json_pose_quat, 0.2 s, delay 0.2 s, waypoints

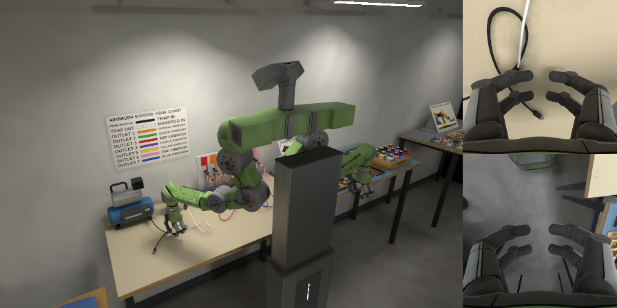R 17 -512 195, 0 0 -100, 100 -8 0, 25, tips 18 -21 131, 18 21 130, -18 21 131, -18 -21 131. L 409 386 43, 0 0 -100, -96 -29 0, 21, tips 18 20 130, 18 -17 129, -18 -17 129, -18 18 129. Base. Camera -776 668 982, 81 -43 -39, -48 -88 -3
{"right": {"position": [0.017, -0.512, 0.195], "rotation": [0.001, -0.734, -0.679, 0.000], "gripper": 0.025, "thumb": [0.018, -0.021, 0.131], "index": [0.018, 0.021, 0.130], "middle": [-0.018, 0.021, 0.131], "ring": [-0.018, -0.021, 0.131]}, "left": {"position": [0.409, 0.386, 0.043], "rotation": [0.001, -0.803, 0.596, -0.001], "gripper": 0.021, "thumb": [0.018, 0.020, 0.130], "index": [0.018, -0.017, 0.129], "middle": [-0.018, -0.017, 0.129], "ring": [-0.018, 0.018, 0.129]}, "base": [0.000, 0.000, 0.000]}

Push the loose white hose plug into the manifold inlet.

{"right": {"position": [0.017, -0.511, 0.195], "gripper": 0.026, "index": [0.018, 0.021, 0.131], "middle": [-0.018, 0.021, 0.130]}, "left": {"position": [0.415, 0.388, 0.043], "rotation": [-0.013, -0.794, 0.607, -0.019], "gripper": 0.020, "thumb": [0.018, 0.017, 0.130], "index": [0.018, -0.016, 0.129], "middle": [-0.018, -0.016, 0.129], "ring": [-0.018, 0.016, 0.130]}}
